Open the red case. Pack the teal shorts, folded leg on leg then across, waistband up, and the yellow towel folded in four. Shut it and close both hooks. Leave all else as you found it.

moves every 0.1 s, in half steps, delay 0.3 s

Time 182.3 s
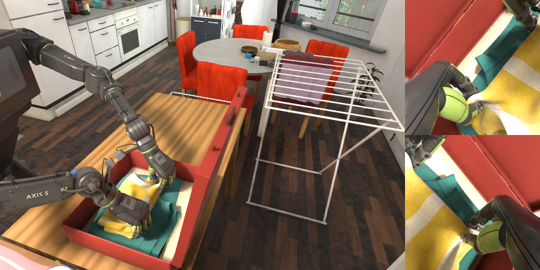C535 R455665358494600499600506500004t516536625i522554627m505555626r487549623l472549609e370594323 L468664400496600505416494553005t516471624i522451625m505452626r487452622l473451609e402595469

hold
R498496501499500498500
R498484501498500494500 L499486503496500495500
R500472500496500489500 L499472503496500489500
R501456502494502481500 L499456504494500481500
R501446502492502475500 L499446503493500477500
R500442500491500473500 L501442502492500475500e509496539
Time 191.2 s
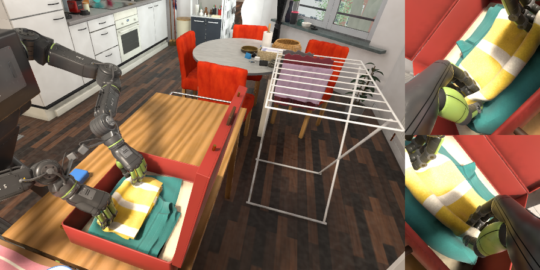C535 R427665366501600496600499500023t515529624i521567626m504566625r487567623l471568610e352596313 L440664408503600503415501553025t516474624i521434626m504434626r486433622l471430610e403601494

R495472504i500498500 L495472504t500498501
R492462502t500502500m500499500 L494462502t500498500
R494452502 L494452502t500499500i500501500m500501500
R497442503 L496442501e513464502
R501434502 L503434501e515458499
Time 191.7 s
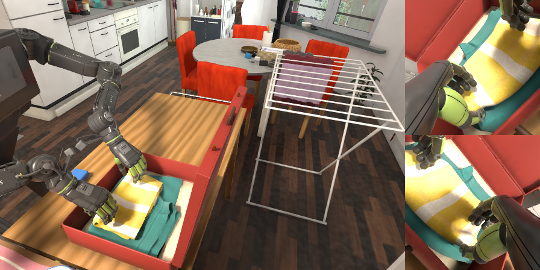C535 R426660366501600496600499499043t515518624i521576625m504576625r488575622l472577609e352594312 L439659408503600503415501553043t515482625i521424625m504424625r488425622l472423609e404600495

R504430499 L506430500
R508430498499498503500e506468494 L508430499501500502500
R510434499499498504500 L510434499501500504500
R508442499 L508442498
R504456501 L506456500
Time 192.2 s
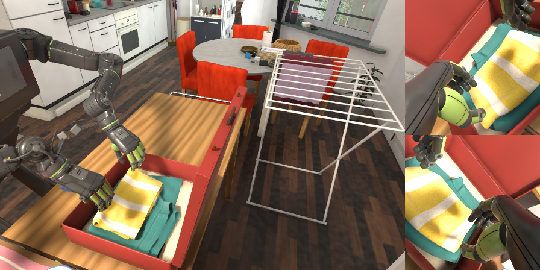C535 R427646366501600497600499499042t515518624i521575625m504575625r488575622l472577609e351588310 L439645408503600503415501553041t515482624i521425625m504425625r488425622l472423609e406591496

R500476500 L502474499
hold
R499496503
hold
hold
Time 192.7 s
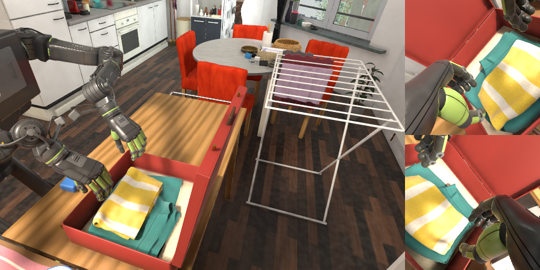C535 R429633365499600497600501500042t515518624i521575625m504575625r488575622l472577609e353583310 L441632407501600503415499553041t515482624i521425625m504425625r488425622l472423609e408584495

hold
L497498505
R497498505
hold
R499498503 L499498503
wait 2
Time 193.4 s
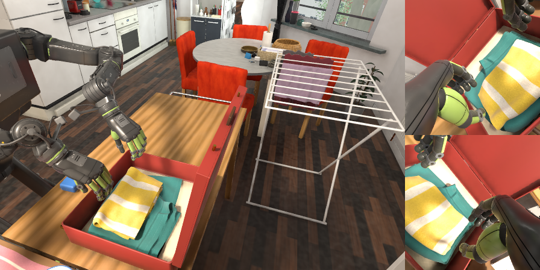C535 R429633365499600497600501500042t515518624i521575625m504575625r488575622l472577609e353583310 L441632407501600503415499553041t515482624i521425625m504425625r488425622l472423609e408584495

B500500504
B500501514
B500501529
B500501544
B500502557
B500502566
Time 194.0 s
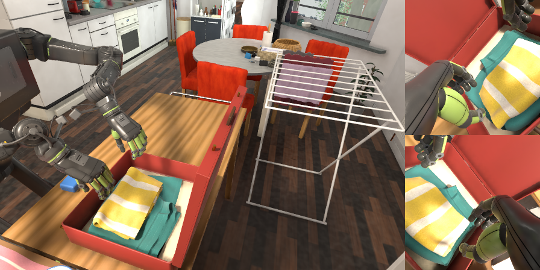C535 R430633367499600497600501502042t515518624i521575625m504575625r488575622l472577609e356583310 L442632409501600504414499552041t515482624i521425625m504425625r488425622l472423609e407584497

B500502571
B499502572
B499503569
B500502563
B500502554
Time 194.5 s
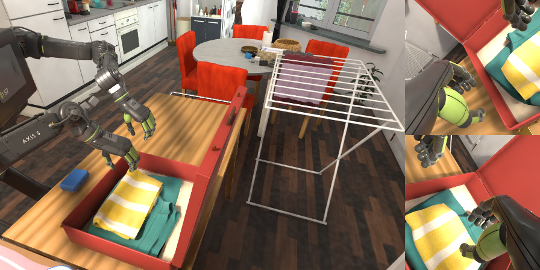C535 R442633394500600497597501523042t515518624i521575625m504575625r488575622l472577609e382583323 L445632438501600504405499532041t515482624i521425625m504425625r488425622l472423609e392584516

B500501541
B500501526
B500500511
hold
hold
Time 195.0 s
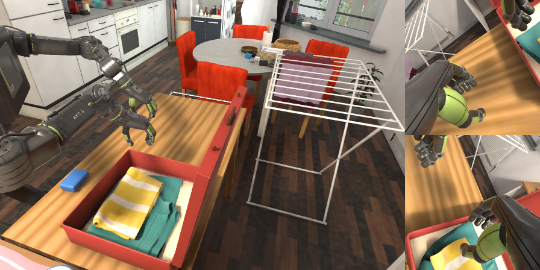C535 R448633422501600497591501542042t515518624i521575625m504575625r488575622l472577609e404583341 L442632465500600504401499512041t515482624i521425625m504425625r488425622l472423609e373584532

hold
hold
hold
R505482490503506497500 L493500504498502494500t500512500i500488500m500488500r500488500l500488500
R515466474507512496500 L490502508496504487500t500524500i500476500m500476500r500481501l500478496
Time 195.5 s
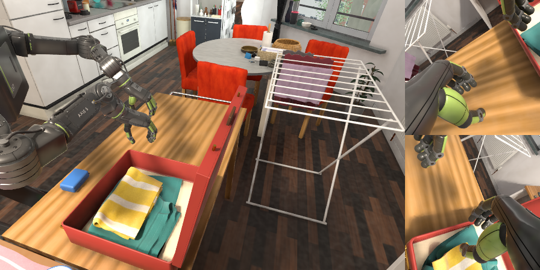C535 R448633426501600497589501545042t515518624i521575625m504575625r488575622l472577609e406583342 L441632469500600504400499509041t515482624i521425625m504425625r488425622l472423609e371584533

R524448458512518492500 L483504512495506478500t500522500r500481500
R531436448515522489500 L479504513494506475500m500488500r500487499
R536430442515524489500 L478506516491506473500i500497500l500497499
R536430442515524489500 L480506517491508472500
R536430442515526489500 L480508517491508472500
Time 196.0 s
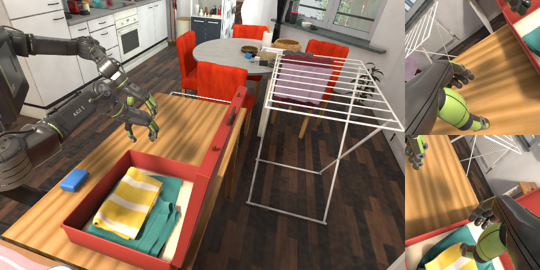C535 R451629422503600500592497540042t515518624i521575625m504575625r488575622l472577609e403581338 L440632470506600502401506511077t515499625i521407626m504407626r488409623l472405607e368587537

R536430444515526489500 L480508515491508473500
R536430444517524488500 L480508515493508473500
R536430444517524488500 L480508517493508471500
R536430442515526489500 L480510517491508472500
R534432444515526489500 L480510515491508472500e445540518
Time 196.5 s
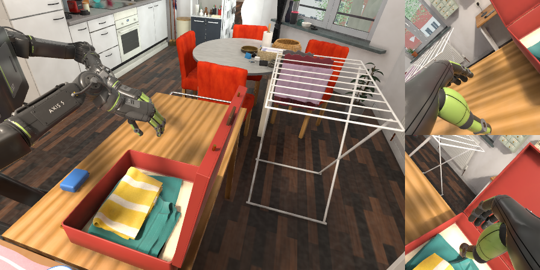C535 R463608406516598514597482514042t515518624i521575625m504575625r488575622l472577609e394575329 L435634474534594493408534516091t515506624i521400626m504401626r488400622l472401605e356596547

R534430444515526489500 L480510515491508472500e443542512
R536430444517524488500 L480508515491508473500
R536430444517524488500 L482508516491508473500
R534430444515526489500 L482510516493506471500
R534430444515526489500 L482510516493506471500
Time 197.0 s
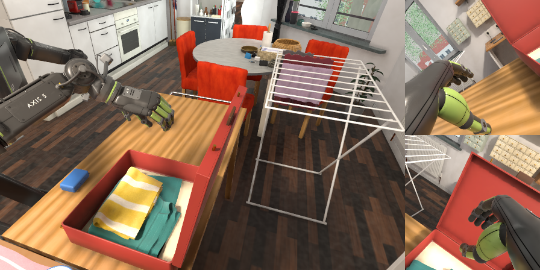C535 R474590391531592523595471487042t515518624i521575625m504575625r488575622l472577609e388571325 L432637477556581483421559519091t515506624i521400626m504401626r488400622l472401605e340608553

R533432447515524489500 L482510514491508472500
R529442455513522489500 L485508513492508475500
R524452463512518492500 L487500504493506477500e436572439
R521456468510516492500 L491500503494506481500
R519458468508514493500 L492516509e432588375
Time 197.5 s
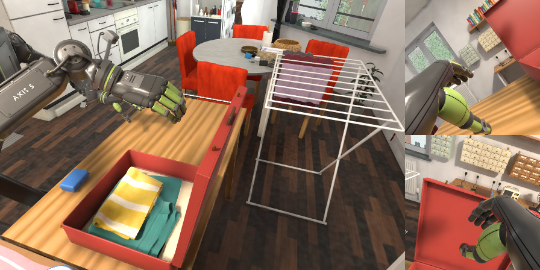C535 R484573377544585528587466464042t515518624i521575625m504575625r488575622l472577609e388570325 L428638481572565474438576519091t515506624i521400626m504401626r488400622l472401605e322623550

R516462472506514494500 L490518514497502491500e441574366
R509474482504510494500 L489504512496500489500e464544404
R503486495 L492492509498500488500e485518454
hold
hold
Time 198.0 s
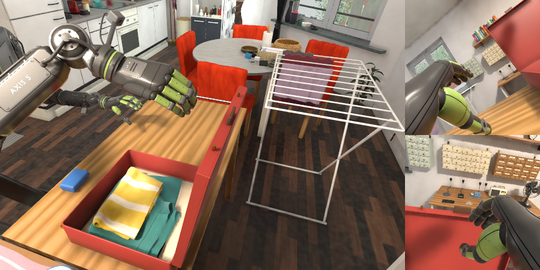C535 R492560366555579528577465446042t515518624i521575625m504575625r488575622l472577609e392570327 L426641483579551467452586518091t515506624i521400626m504401626r488400622l472401605e305643525

hold
hold
R496498499
R496498499 L497496499
hold
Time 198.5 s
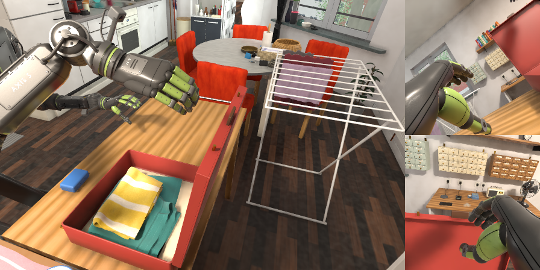C535 R493559365556578528576465445042t515518624i521575625m504575625r488575622l472577609e392570328 L425640484582547467457588518091t515506624i521400626m504401626r488400622l472401605e303646519

R496496501 L498498501
hold
hold
R506494498503500501500
R518492496503498503500
R532490494503496503500e520494517
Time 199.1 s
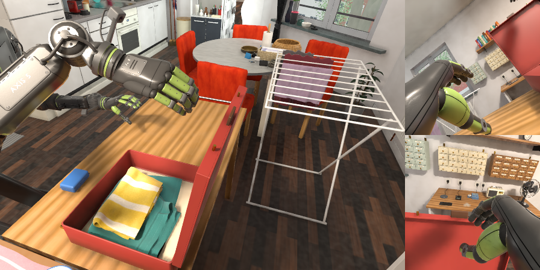C535 R492559365556578527576465445042t515518624i521575625m504575625r488575622l472577609e392570327 L425640484582547467457588518091t515506624i521400626m504401626r488400622l472401605e303645519

R540488493505496503500e526492521 Le503500501
R543486490506496504500e532492527
R543488490506496504500
R542490493506496504500
R544494492506496506500
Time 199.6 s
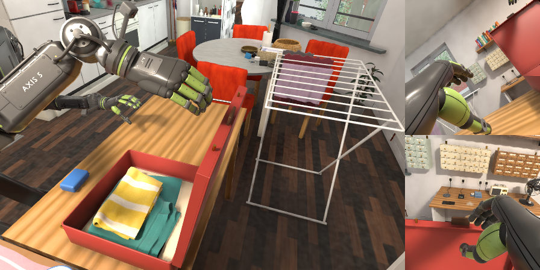C535 R500558363553578532578469445042t515518624i521575625m504575625r488575622l472577609e396568331 L425640483582547467457588518091t515506624i521400626m504401626r488400622l472401605e303645519

R546500491506496506500
R544506494504494507500
R534512500505492509500
R524516503508492512500
R515522506509490514500
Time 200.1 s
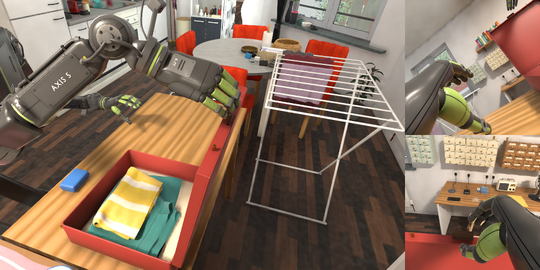C535 R512557361547580538582477447042t515518624i521575625m504575625r488575622l472577609e406566340 L425640484582547467457588518091t515506624i521400626m504401626r488400622l472401605e303646519

R508524510508490512500
R505520509506492511500
R502514508505494509500
R500506506
R497500503
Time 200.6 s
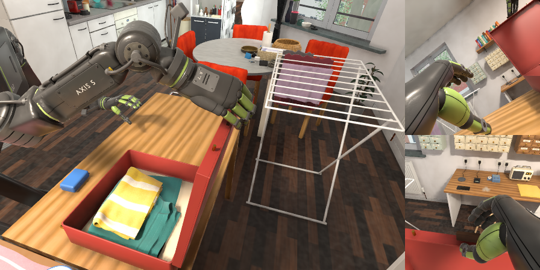C535 R518564362533581548588491454042t515518624i521575625m504575625r488575622l472577609e412563349 L425640484582547467457588518091t515506624i521400626m504401626r488400622l472401605e303646519

hold
R496496499500500500500
hold
hold
hold
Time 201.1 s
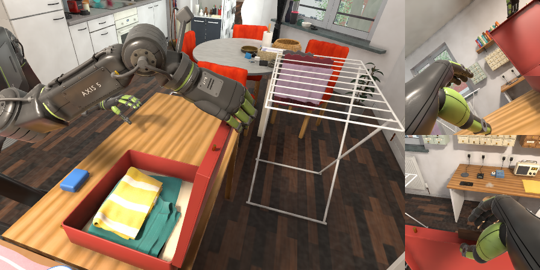C535 R519566363530581550589494456042t515518624i521575625m504575625r488575622l472577609e414562352 L425640483582547467457588518091t515506624i521400626m504401626r488400622l472401605e303646519

hold
hold
R495496504
hold
R496496501
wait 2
R497498503501498502500t500511500i500489501m500489500r500494500l500489500
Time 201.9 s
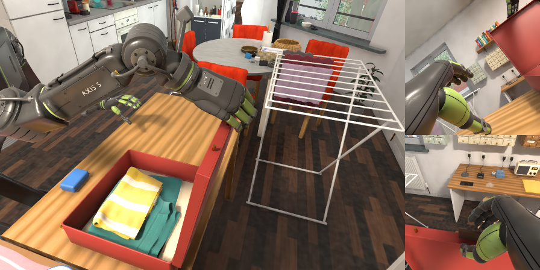C535 R519565363530581550589495456042t515518624i521575625m504575625r488575622l472577609e414562352 L425640483582547467457588518091t515506624i521400626m504401626r488400622l472401605e303646519

R497500503
R496498501501498502500t500504500i500499500m500499500r500494500l500495500
Rt501516496i500493498m500496499r500494500l500498500
R491496503499500498500t500504499i500494499m500497499
R487496504t501512497i500489498m500494499
R482494504499500496500t500494502i500502501m500501501
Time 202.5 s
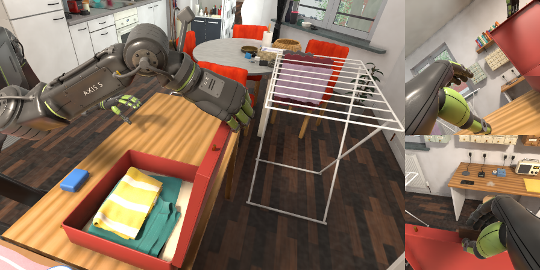C535 R519566363528582551590496457024t515527624i521567626m504567625r488569622l472568609e414562353 L425640484582547467457588518091t515506624i521400626m504401626r488400622l472401605e303646519

R479494507498498494500m500501501
R473492509498498494500
R468492511498498494500i500501500
R464492512496498493500
R460494513495498491500i500499500
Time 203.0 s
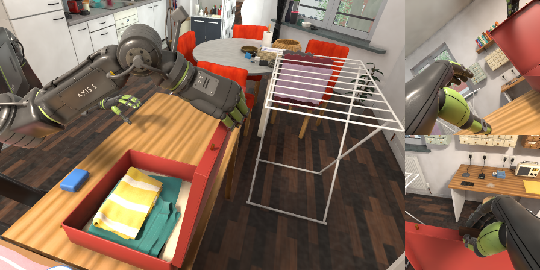C535 R516565364530581550590493457017t515532624i521564626m504565626r488565622l472567609e412565349 L425640483582547467457588518091t515506624i521400626m504401626r488400622l472401605e303646519

R456494514497498491500
R454494513497498491500
R450496514494498489500e457504457
R447496517494498487500
R443498519496498487500
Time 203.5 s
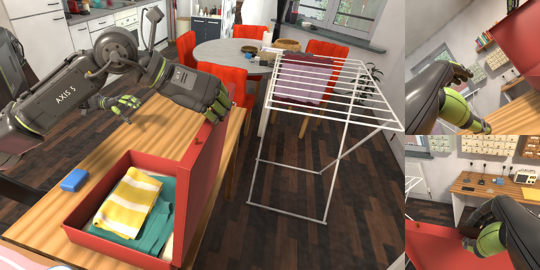C535 R507564366535580548590485459020t515530624i521565626m504565626r488565622l472567609e405569339 L425640484582547467457588518091t515506624i521400626m504401626r488400622l472401605e303646519

R441502519496496487500i500499499
R439504520494496487500
R439506520494498487500i500499499
R441508519494498487500
R441510519494498487500i500499500
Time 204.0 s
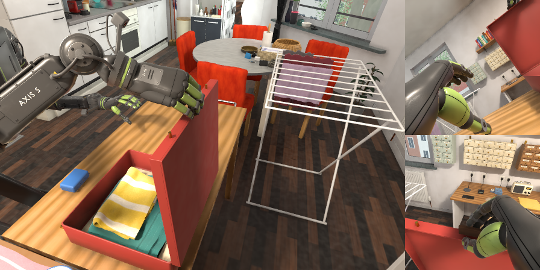C535 R496564370543578545588474461020t515530624i521565626m504565626r488565622l472567609e391570327 L425640483582547467457588518091t515506624i521400626m504401626r488400622l472401605e303645519

R445510518494498489500
R449512517494498489500
R453512516494498489500
R456512514494498489500
R464510512495498491500
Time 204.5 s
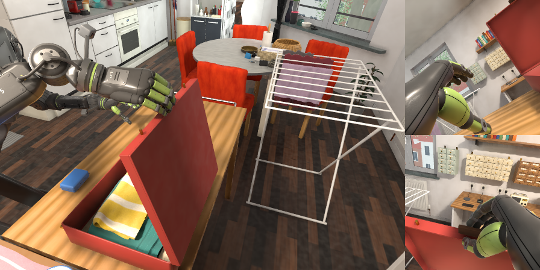C535 R479566375553575541584460465020t515530624i521564625m504565626r488564622l472567609e377567319 L425640484582547467457588518091t515506624i521400626m504401626r488400622l472401605e303645519

R472506511498498494500i500501501
R480504509499498496500
R487502506
R492500502
R496498501
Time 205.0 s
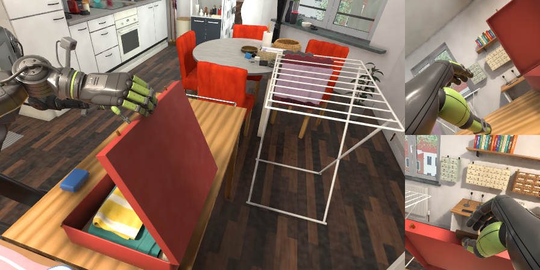C535 R469569378558572538581451468020t515529625i521564625m504565626r488565622l472567609e367564316 L425640483582547467457588518091t515506624i521400626m504401626r488400622l472401605e303645519

hold
Rt499501500
hold
hold
R501498502t500501499
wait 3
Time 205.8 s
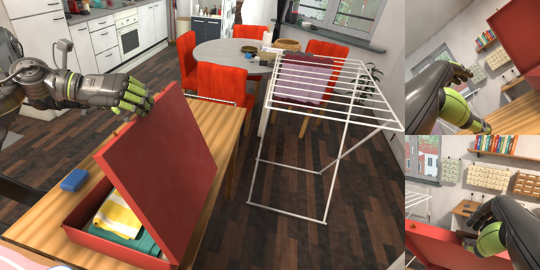C535 R467570379559571538581450469021t515529625i521565626m504565626r488565622l472567609e366564315 L425640483582547467457588518091t515506624i521400626m504401626r488400622l472401605e303645519

hold
R501498504499500498500
R502498508 B499500498
R506498511 B498500496
R506496513500498500500 B497501495
R509496514t500502500 B497501494
R513496519500496500500 B497501492
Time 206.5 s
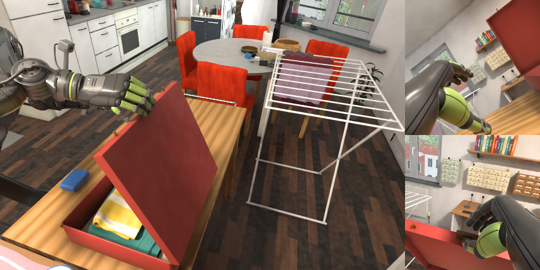C535 R468570379559571538580450469021t515529624i521565626m504565626r488565622l472567609e367564316 L425640483582547466457588518091t515506624i521400626m504401626r488400622l472401605e303645519

R516498522500496500500 B496501491
R516498524500496500500t501502500 B495502490
R518496528500496500500 B494502488
R519496532499494498500 B494502487
R521496533499494498500 B494502486
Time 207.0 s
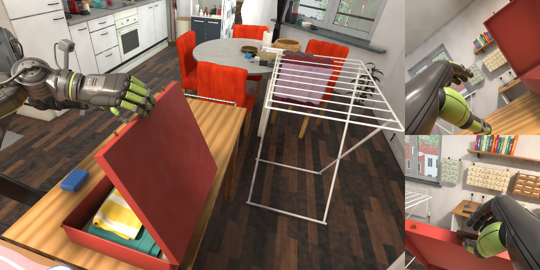C535 R468570379559571538581450469020t515529624i521565626m504565626r488565622l472567609e367566316 L425640480581547464457588519091t515506624i521400626m504401626r488400622l472401605e303645519

R524496534500494500500 B493502486
R526496536500494500500 B493502485
R527496537500494500500 B493502484
R528496539500494500500t500500501 B492502483
R528496541499494498500 B492502483
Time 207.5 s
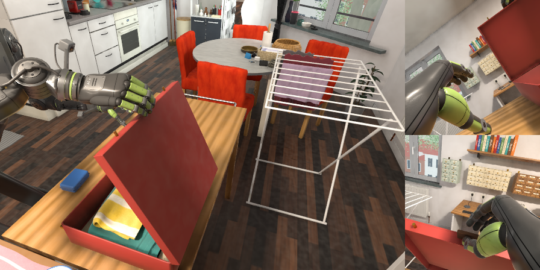C535 R468570379559571538581450469020t515530624i521565626m504565626r488565622l472567609e368570316 L423640475579547460458588521091t515506624i521400626m504401626r488400622l472401605e304645519

R528496541499494498500t500501500 B492503482
R528496541500492500500t500501499e541504522 B492503482
R531496543500492500500 L499498503 B491503482
R528494541501492497500 B491502482
R528496541501494497500 B492502482
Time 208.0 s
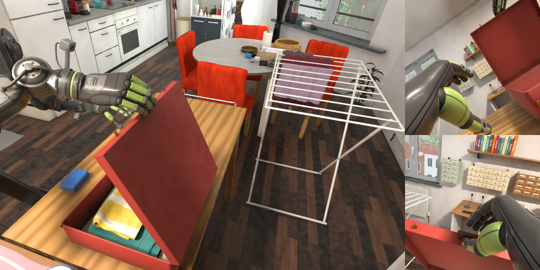C535 R469570379559571538581450469021t515529625i521565626m504565626r488565622l472567609e368574319 L421640467576547456460588524091t515506624i521400626m504401626r488400622l472401605e305645520

R528496539500494500500 B492502483
R530498541500494500500 B492503483
R528498539500494500500 B492503483
R525496538500494500500 B493502484
R525496536500494500500 B493502485
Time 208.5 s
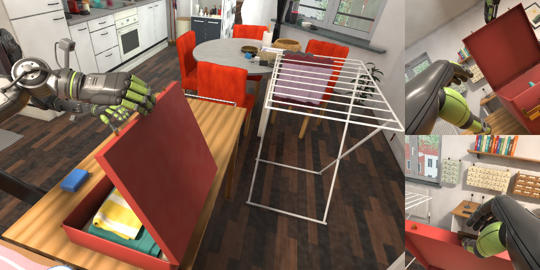C535 R469570379559571538581450469021t515529625i521565626m504565626r488565622l472567609e366575322 L418640460573547451461588527091t515506624i521400626m504401626r488400622l472401605e305646520

R524496534499494498500 B493502486
R521496533499494498500 B494502486
R519496532500494500500 B494502487
R519496527500496500500t500502499 B494502488
R516496524499496498500 B495501490
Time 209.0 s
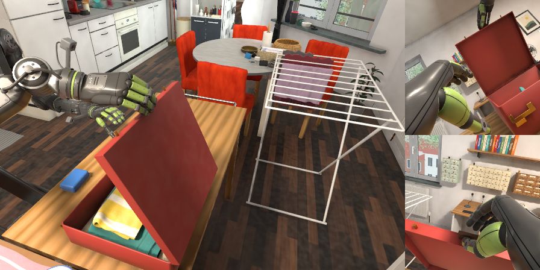C535 R469570380559571538581450469021t515529624i521565626m504565626r488565622l472567609e364576325 L415640453570547446463588529091t515506624i521400626m504401626r488400622l472401605e306646520

R513496521 B496501491
R513498519500498500500 B497501492
R509498516500498500500 B497501494
R506496513500498500500t500501500 B498501495
R503496509500498500500 B498500496
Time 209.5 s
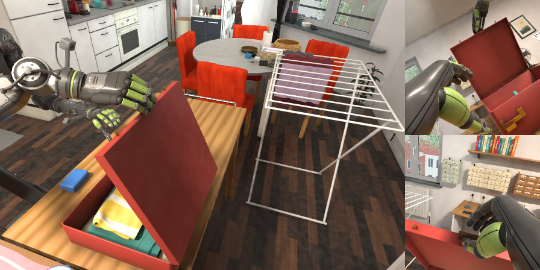C535 R469570380559571538581449469020t515529624i521565626m504565626r488565622l472567609e362577328 L413640449568547444464588530091t515506624i521400626m504401626r488400622l472401605e307646520

R501496508
hold
R498498501
hold
Rt500501501
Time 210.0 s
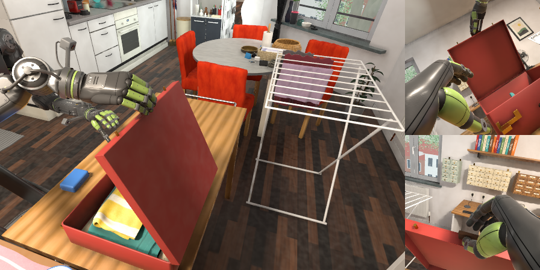C535 R469570380559571538581450469020t515530624i521565626m504565626r488565622l472567609e362577329 L411640447567547442465588531091t515506624i521400626m504401626r488400622l472401605e307646520

hold
Rt500501500
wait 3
R489502504499500496500
R477506507497500491500
R467512509496498489500t499500500
R462516512495498491500t500499500
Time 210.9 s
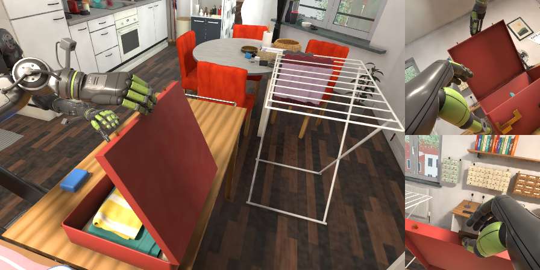C535 R469570379559571538581450469020t515530625i521565626m504565626r488565622l472567609e362577329 L411640447567547442465588531091t515506624i521400626m504401626r488400622l472401605e307646520

R456520512493498492500
R451526516492498490500
R445534518492498490500t500501500
R441538519492496490500
R439544518491496490500
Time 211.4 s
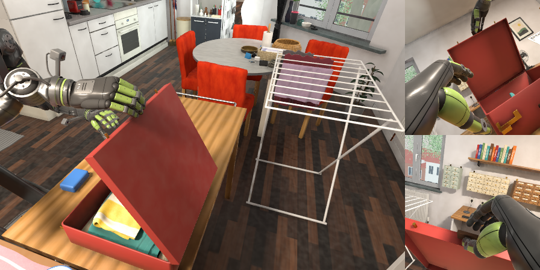C535 R461574382564568536577442472021t515529625i521565626m504565626r488565622l472567609e356581324 L411640447567547442465588531091t515506624i521400626m504401626r488400622l472401605e307646520

R439550518490496489500
R440552517490496489500t500502499e463516485
R442554517490498489500e466514486
R447556517490498489500t499502499
R449560519490496489500
